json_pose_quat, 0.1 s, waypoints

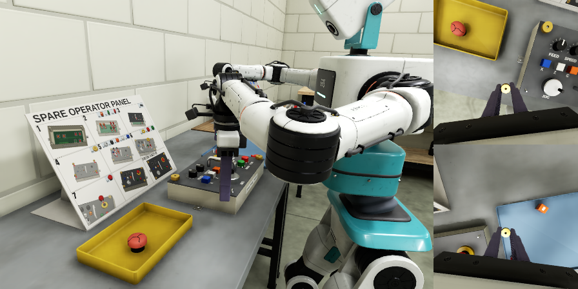R 454 -283 93, 0 0 -100, -55 -83 0, 24. L 388 186 82, 0 0 -100, 13 -99 0, 24. Base. Camera 336 829 407, 11 -95 -30, -99 -13 3
{"right": {"position": [0.454, -0.283, 0.093], "rotation": [0.001, -0.958, 0.287, 0.000], "gripper": 0.024}, "left": {"position": [0.388, 0.186, 0.082], "rotation": [0.001, 0.998, 0.065, -0.001], "gripper": 0.024}, "base": [0.000, 0.000, 0.000]}

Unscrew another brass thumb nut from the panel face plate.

{"right": {"position": [0.453, -0.294, 0.049], "rotation": [0.001, -0.782, 0.624, 0.001], "gripper": 0.000}, "left": {"position": [0.388, 0.188, 0.041], "rotation": [-0.001, 0.949, -0.316, 0.002], "gripper": 0.000}}
